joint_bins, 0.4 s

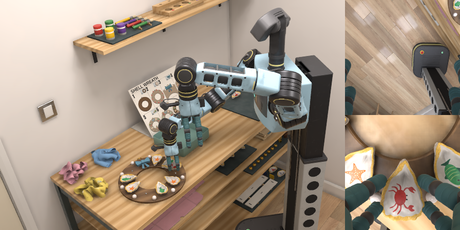R joints 45 4 -48 66 34 -97 130, 521 -46 71, 0 -1 -100, 2 -100 1, 33, tips 19 -25 130, 19 24 130, -19 31 131, -19 -32 131. L joints -17 140 28 77 -43 102 -78, 452 358 524, 0 0 -100, 0 -100 0, 112, tips 19 66 131, 19 -66 131, -19 -66 131, -19 66 131. Torso joints 773. Base. Camera 538 1400 1242, -2 -85 -53, -99 9 -10

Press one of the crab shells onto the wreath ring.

128 127 128 126 127 130 127 39 128 128 128 128 128 128 128 128 128 128 128 128 128 128 128 128 128 128 128 255 128 128 128 128 128 128 128 128 128 128 128 128 128 128 128 128
